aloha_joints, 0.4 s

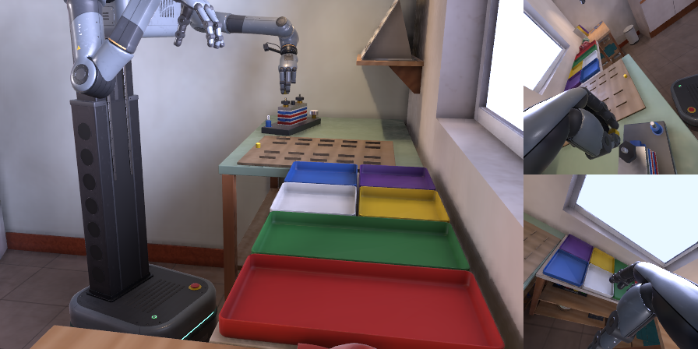R joints 11 18 -3 143 14 -115 20, 453 -247 1161, 0 0 -100, 100 0 0, 96, tips 17 -13 122, 29 106 123, 6 107 125, -18 107 121. L joints -34 62 24 110 102 -72 -71, 339 471 965, 0 -1 -100, -47 88 -1, 5, tips 17 -35 123, 24 -58 125, 6 -56 124, -14 -43 56. Torso joints 787. Base. Camera 1195 -1297 1198, -46 85 -28, 88 48 0
[-0.593, 1.079, 0.410, 1.912, 1.776, -1.265, -1.247, 0.05, 0.017, -0.035, 0.123, 0.024, -0.058, 0.125, 0.006, -0.056, 0.124, -0.014, -0.043, 0.056, 0.196, 0.315, -0.050, 2.503, 0.253, -2.006, 0.345, 1.00, 0.017, -0.013, 0.122, 0.029, 0.106, 0.123, 0.006, 0.107, 0.125, -0.018, 0.107, 0.121, 0.787, 0.000, 0.000, 0.000]

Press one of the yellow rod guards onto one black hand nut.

[-0.576, 1.077, 0.405, 1.843, 1.783, -1.290, -1.302, 0.00, 0.020, -0.058, 0.113, 0.023, -0.043, 0.119, 0.006, -0.046, 0.119, -0.013, -0.042, 0.056, 0.196, 0.315, -0.050, 2.503, 0.253, -2.006, 0.345, 1.00, 0.017, -0.013, 0.122, 0.029, 0.106, 0.124, 0.006, 0.107, 0.125, -0.018, 0.107, 0.121, 0.787, 0.000, 0.000, 0.000]
